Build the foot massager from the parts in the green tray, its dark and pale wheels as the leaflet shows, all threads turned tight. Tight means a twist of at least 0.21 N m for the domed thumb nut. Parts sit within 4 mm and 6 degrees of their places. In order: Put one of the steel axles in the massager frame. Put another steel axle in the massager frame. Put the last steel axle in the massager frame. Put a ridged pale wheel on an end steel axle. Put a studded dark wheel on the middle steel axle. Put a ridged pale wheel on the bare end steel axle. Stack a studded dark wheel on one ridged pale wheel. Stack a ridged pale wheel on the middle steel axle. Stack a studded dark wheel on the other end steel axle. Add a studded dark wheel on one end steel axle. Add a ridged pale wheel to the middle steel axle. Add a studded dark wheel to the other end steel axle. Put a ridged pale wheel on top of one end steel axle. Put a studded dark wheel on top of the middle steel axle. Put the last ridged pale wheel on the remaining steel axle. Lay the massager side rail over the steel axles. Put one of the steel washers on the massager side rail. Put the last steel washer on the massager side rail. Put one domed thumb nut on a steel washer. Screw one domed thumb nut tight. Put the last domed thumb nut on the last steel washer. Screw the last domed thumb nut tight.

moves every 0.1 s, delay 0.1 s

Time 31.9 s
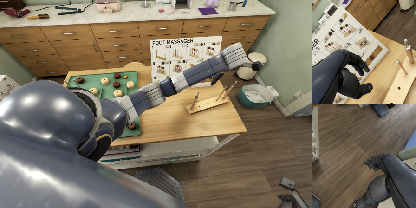C555 R602638233481598492591521536096t515488623i521606624m504606625r487607622l472604602e533628202 L568610359500600501479501402024t515473625i524434625m507434625r490460566l479461559e495595322 E533556

L446495505500498500500
L445496505500497500500
L445497504499497501500e466513499
L446497504499497501500
L446497504500497501500
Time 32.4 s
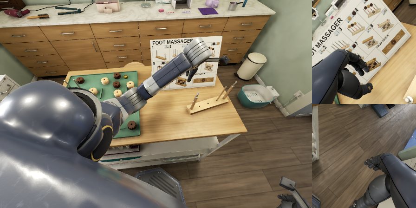C555 R602638233481598492591521536096t515488623i521606624m504606625r487607622l472604602e533628202 L538608362500600500484500401024t515473625i524434625m507434625r490460566l479461559e475604322 E533556

L446498504500497501500
L446498504
L446498504500498500500e470509489
L447498504500497500500e471508488
L447498504500497501500
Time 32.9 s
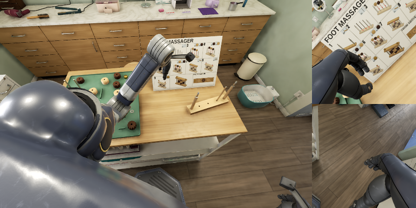C555 R602638233481598492591521536096t515488623i521606624m504606625r487607622l472604602e533628202 L508607365500600501489501401024t515473625i524434625m507434625r490460566l479461559e458612316 E533556

L447498504500497501500
L447499504
L447498504500498500500
L447498503500497500500
L447499503500497500500e480502487
